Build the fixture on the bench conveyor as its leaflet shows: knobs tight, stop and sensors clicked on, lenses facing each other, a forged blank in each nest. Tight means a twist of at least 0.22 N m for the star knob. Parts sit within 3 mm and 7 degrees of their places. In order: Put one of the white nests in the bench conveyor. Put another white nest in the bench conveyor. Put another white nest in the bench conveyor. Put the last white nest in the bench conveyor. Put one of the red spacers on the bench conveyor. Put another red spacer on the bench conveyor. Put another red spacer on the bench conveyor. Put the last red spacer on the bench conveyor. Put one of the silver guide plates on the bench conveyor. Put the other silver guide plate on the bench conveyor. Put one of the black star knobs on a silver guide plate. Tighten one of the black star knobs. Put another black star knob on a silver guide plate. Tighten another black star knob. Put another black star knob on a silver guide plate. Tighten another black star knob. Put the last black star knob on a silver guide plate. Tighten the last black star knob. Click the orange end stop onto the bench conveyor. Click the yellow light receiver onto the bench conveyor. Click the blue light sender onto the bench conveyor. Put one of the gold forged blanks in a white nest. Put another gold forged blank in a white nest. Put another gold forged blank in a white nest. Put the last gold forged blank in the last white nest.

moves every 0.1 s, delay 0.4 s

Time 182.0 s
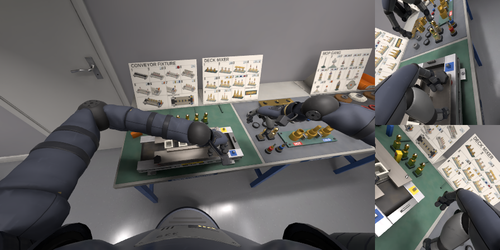C550 R577606336500600501460500592068t515505624i523589625m507588626r490540566l479539560e635551250 L531623318500600500418500443036t515483624i522436623m505427625r490459566l478460559e431566318 E500550

L512500481i502499500
L508500478i501506500
L502501477i500508500
L496501481i499507500m501511499
L489501489i500504500m500513498e493498500
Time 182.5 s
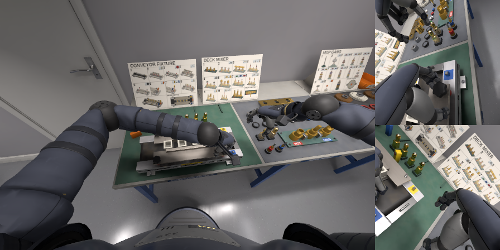C550 R576606336500600500460500591068t515505624i523589625m507588626r490540566l479539560e635551250 L538623313500600500418500442052t515483624i524415626m505417626r490459566l478460559e438568317 E500550

L484501499i500502500m500513498
L481501510m499512497
L481501518m498509498
L482501527
L486503531m497497501
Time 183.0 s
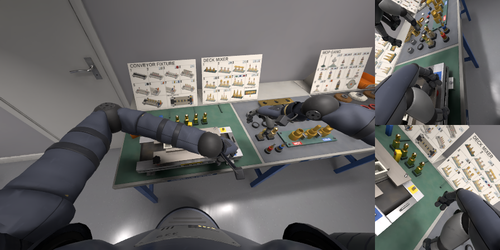C550 R576606336500600501460499591068t515505624i523589625m507588626r490540566l479539560e634551251 L536624307500600499418500443046t515483624i524423626m509422626r490459566l478460559e437569318 E500550

L495505529m498493503
L503505525i500487502m498493502
L511504514i500481503m500494502
L517503502i501480502m501496501
L518501491i502486500e519500502
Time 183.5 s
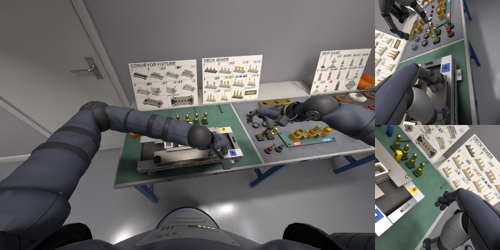C550 R577606336500600501460499592068t515505624i523589625m507588626r490540566l479539560e636551251 L531623316501600500417500444034t515483624i523438623m506430624r490459566l478460559e431567318 E500550

L516500485e517499502
L509499490i502499500
Li500505500
Li500508500
Li499507500m501503499
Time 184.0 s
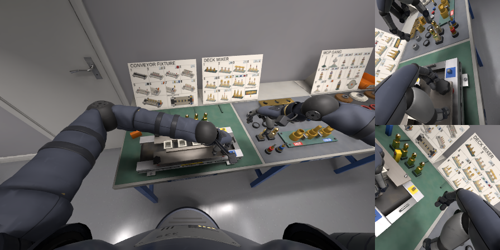C550 R576606336500600500460500591068t515505624i523589625m507588626r490540566l479539560e634551250 L537624316500600499418499442049t515483624i524415625m506423626r490459566l478460559e437567318 E500550

L500500496i499505500
L502500488i499505500m501504499
L504500479i500506500
L501500476500501500500i500506500m501508498
L495500480i500502500m500513498
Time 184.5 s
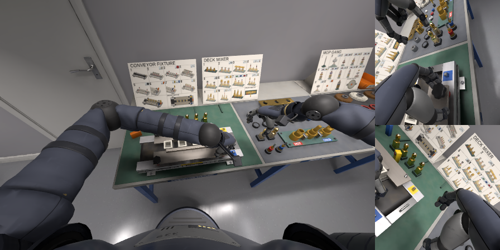C550 R576606336500600500460500591068t515505624i523589625m507588626r490540566l479539560e634551250 L538624315500600500419500442048t515483624i524420625m506420626r490459566l478460559e438567318 E500550

L488500490i500499500m499514497
L484500500i500498500m499510498
L484501509
L483501516m499501500
L479502522m499497501
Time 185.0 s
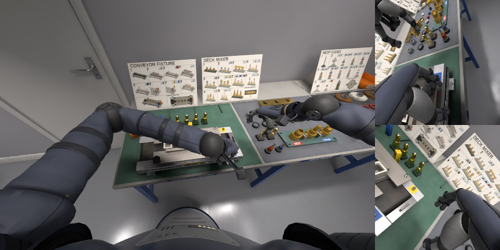C550 R576606336500600501460499591068t515505624i523589625m507588626r490540566l479539560e634551251 L537624307500600500418500443042t515483624i524426625m507426624r490459566l478460559e439569318 E500550

L479503524m499492503e476493498
L489503528i499496500m499493503e488494499
L505502528i499493500m499495501e502494502
L521501519
L530499508i500499500m500498500
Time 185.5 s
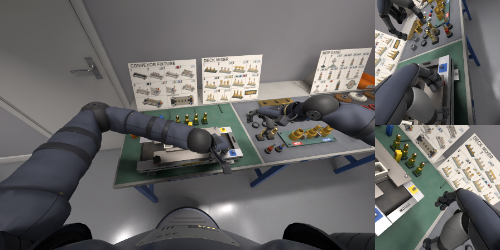C550 R576606336500600501460499591068t515505624i523589625m507588626r490540566l479539560e635551250 L527624315500600500418500443040t515483624i524428625m507428624r490459566l478460559e429567317 E500550

L527499494
L519500485500496499500
L509500489500479500500i500501500
L503500496500460500500e531511497
L501500499501451500500e537525491
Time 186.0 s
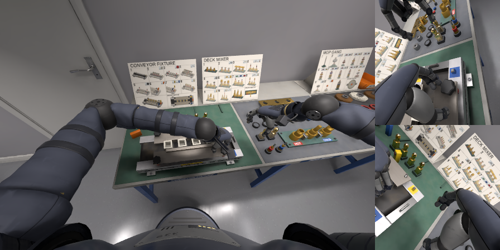C550 R576606336500600500460500592068t515505624i523589625m507588626r490540566l479539560e634551250 L537624320499600499418499443045t515483624i523423625m506424625r490459566l478460559e437567318 E500550

L500499500501453500500
L499500500501471500500
L499500501501490501500
L499500500500498501500
hold
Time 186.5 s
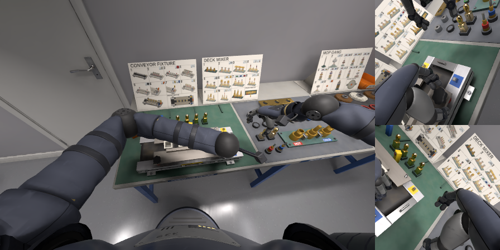C550 R576606336500600500460500592068t515505624i523589625m507588626r490540566l479539560e634551250 L540624317501600499471499404044t515483624i523424625m506423625r490459566l478460559e454577314 E500550

L500500500
L500501501
L499501502t500496500i500503500m500504500
Lt500495500i500504500m500505500
Lt500495500i500504500m500505500
